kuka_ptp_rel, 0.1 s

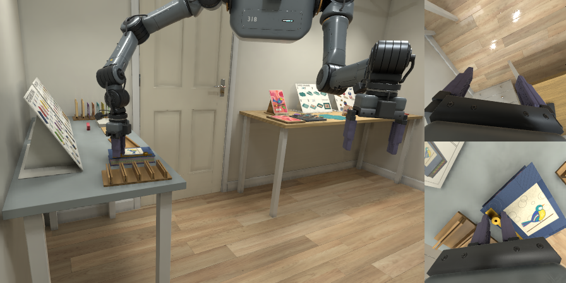R joints -4 67 -33 82 -50 -18 -6, 279 -536 49, 0 0 -100, -100 5 0, 26. L joints 26 -4 8 80 -27 -107 20, 565 234 228, 0 0 -100, 0 100 0, 94. Torso joints 700. Base. Camera 1256 -83 397, -96 -9 -27, -11 99 6

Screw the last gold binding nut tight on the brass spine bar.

R: PTP_REL {A1 1.31, A2 0.43, A3 -2.10, A4 -0.12, A5 0.60, A6 0.59, A7 -9.39}
